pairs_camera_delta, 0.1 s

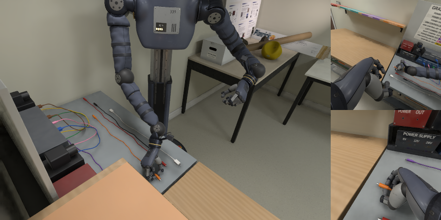R -39 311 910, 32 92 21, -71 38 -59, 3, tips 18 34 106, 18 60 108, 6 43 75, -10 40 66, -22 39 60. L 261 -47 924, -80 45 40, 8 -58 81, 13, tips 17 -27 107, 17 -67 108, 6 -44 74, -10 -40 66, -21 -39 60. Base. Camera 786, 6 -81 -59

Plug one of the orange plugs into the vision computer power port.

R: position x=+0 y=+1 z=+0 grip=-2 thumb thumb_x=-1 thumb_y=+0 thumb_z=+0 index index_x=+0 index_y=-4 index_z=+0 middle middle_x=+0 middle_y=+0 middle_z=+0 ring ring_x=+0 ring_y=+0 ring_z=+0 little little_x=+0 little_y=+1 little_z=-1 | L: position x=+0 y=+0 z=+0 grip=+1 thumb thumb_x=+0 thumb_y=+0 thumb_z=+0 index index_x=+0 index_y=+0 index_z=+0 middle middle_x=+0 middle_y=+0 middle_z=+0 ring ring_x=+0 ring_y=+0 ring_z=+0 little little_x=+0 little_y=+0 little_z=+0 | base forward=+0 left=+0 turn_left=+0.0
